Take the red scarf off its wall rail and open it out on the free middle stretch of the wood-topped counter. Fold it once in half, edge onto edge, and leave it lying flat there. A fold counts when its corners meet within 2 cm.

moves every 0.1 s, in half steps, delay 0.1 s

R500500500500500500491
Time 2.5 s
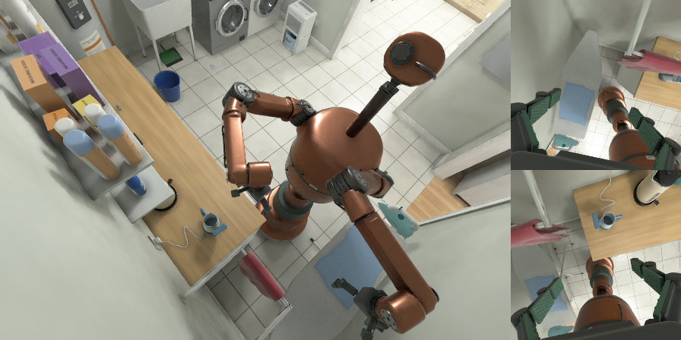C566 R521747319500600500435500576138e504694403 L605732223500600500435500576138e592680311

R502504500498506500500 L506490496494498494500
R502512502496512498477 L514476490488494482496
R504524502492522498500 L526456483477488463500
R504532504490530496472 L537436477467482447497
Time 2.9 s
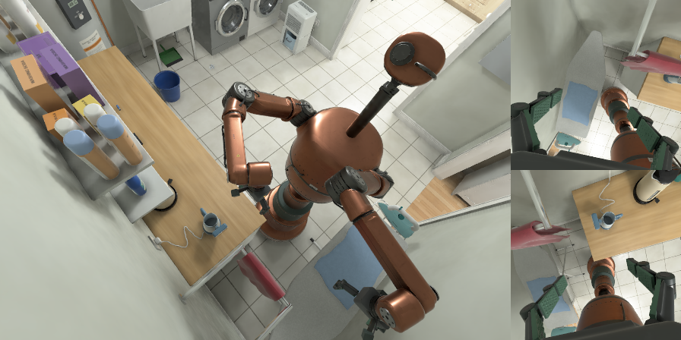C566 R522748319500600499438501578122e503695404 L607730222506600496434507574134e591681312

R504538504486538494500 L543422471460478437500e451554527
R504544504484544494477 L547416467456478431500e449564521
R506548502484546492500 L551414465454476429500e450572513
R510550502484548492489 L553412465454476427495e452580503
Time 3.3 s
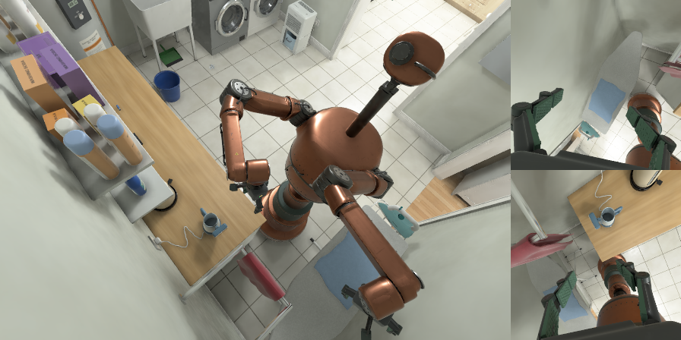C566 R522755319502600490457509590086e501697409 L614717217541588477435546560132e584689315

R508550502482548490500 L551410465454476427500e456586491
R508552502482548490494 L549410467454476427496e460590481
R506550502482548488500 L549408467454476427500e467596471
R508550502484548486500 L549408467454476425500e473598459
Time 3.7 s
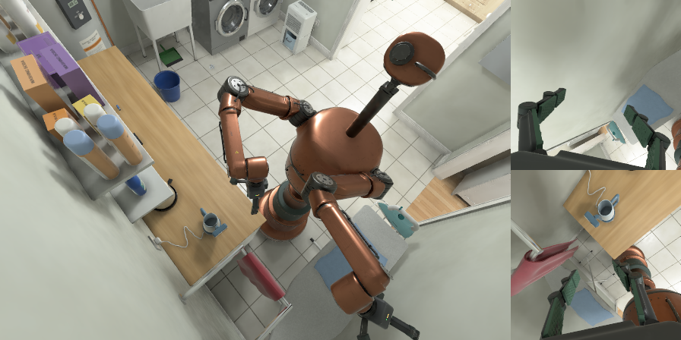C566 R523763320503598480484520597076e498700416 L622702212575556466454582535125e577702315

R508550502484548486500 L551408467456476425497
R510550502484548484500 L549410467456476427495
R508550502484548484500 L547410469456476427500
R508550504484546482500 L545412473454476427497
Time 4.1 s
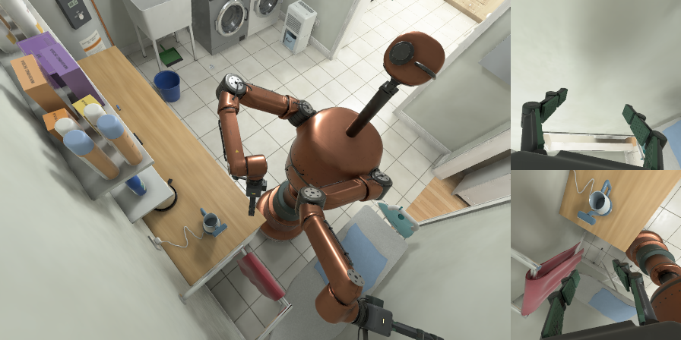C566 R525773320504595469518530594076e495704423 L631685205595506471494600503120e573722304

R508548504485546480500e493516534 L536416487454476425500e520618417
R508550502485546478500 L524426505456476423497e526622423
R510550502485546478500 L505440536458476423500
R508550504485544478500 L484456572460476423496e533664451
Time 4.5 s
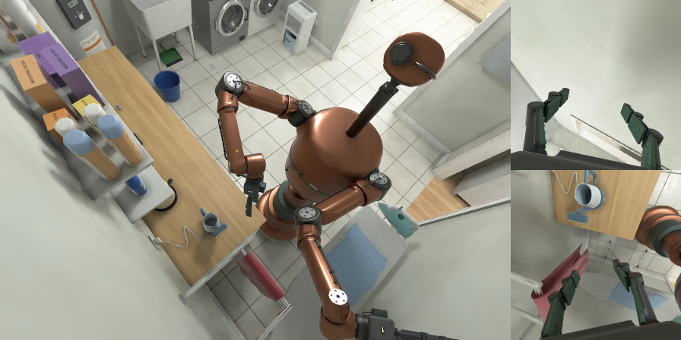C566 R526780320505592460542534584076e494706427 L636674204593466486531593483114e576736293

R508550504485544476500 L461470607460476423500e549698459
R508550504485544474500 L442482635460474423496e579722458
R508550504485542474500 L430494652460474421500e613726451
R508548502485542472500 L424500662460474421496e648708444
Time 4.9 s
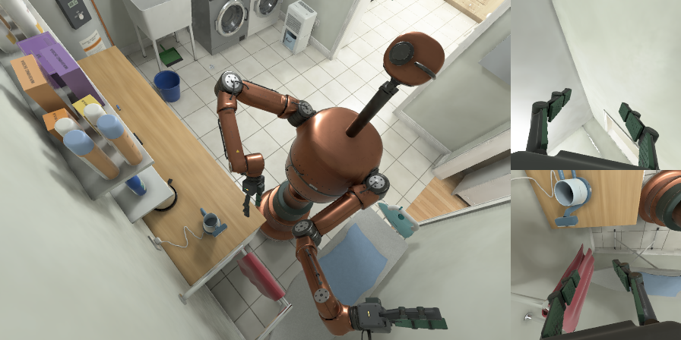C566 R527789321506587451567533567076e493709431 L630668222570429509570566471106e583765286

R510550502485542472500 L422504664462474423500e676680435
R510552502485540470500 L420506666462472423497e704644425
R508558496485536474500 L414514662462472421500e716608424
R506566484487528478500 L408526652462472421497e730572422
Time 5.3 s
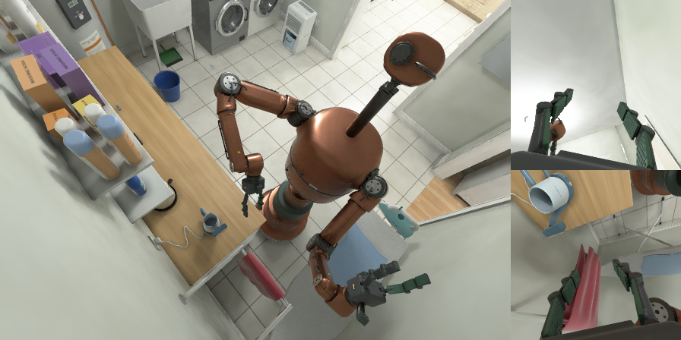C566 R528799321507580440587524543076e491715435 L615668252526411536595517475100e616801273

R507574470486518486500 L400548635466470419500e734542432
R505580458488508492500 L393572617468468419497e744514438
R505580448490498502500 L383596599472466419500e735490454
R504580440492486510500 L378612587474464419497e731460460
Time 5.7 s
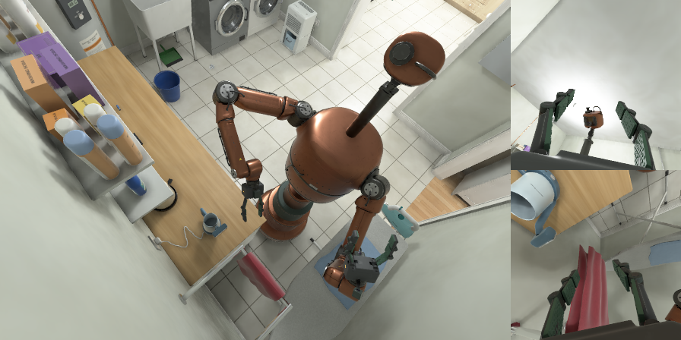C566 R529812314508575434591521535076e489723427 L598678272478417552595470492094e654806263

R502576434494478518500 L380628577474462423500e713436470
R500576430493474522500 L388644569470458427500e695418477
R500572428495472524500 L417662554458454439500e674420493
R498570428495474524500 L455676535445452455500
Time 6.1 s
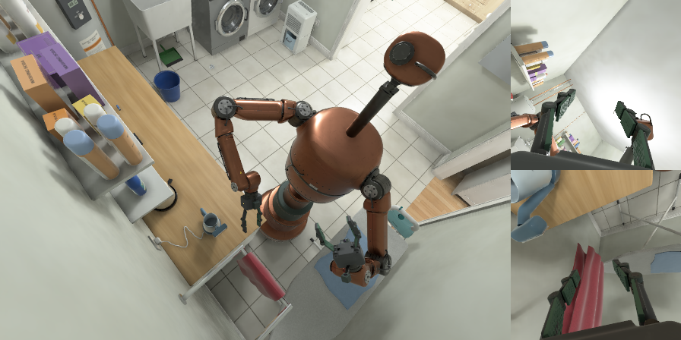C566 R529824304509574433584530545076e488729417 L580697283441439553577438515091e679800260

R496566430495476522500 L496684514433454472500
R496564432496478518500 L528684501424458488500
R496558436498482516500 L548680491420464498500e616512579
R494550440498488512500 L556678485418466502500e602530593
